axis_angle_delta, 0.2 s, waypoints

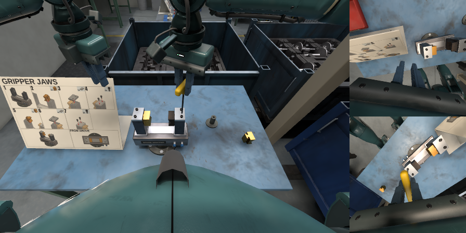R 410 -29 315, 0 0 -100, 51 86 0, 16. L 447 211 318, 0 0 -100, -43 -91 1, 18. Base. Head -1 51. Camera 106 -1 568, 63 -1 -77, -1 -100 0

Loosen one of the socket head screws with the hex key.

right position: 0.1 -0.1 -0.3; gripper: 0.0
left position: 0.0 0.0 0.0; rotation: -0.23 -0.97 0.04 0.1
base: 0.0 0.0 0.0
head: 0.0 -0.1
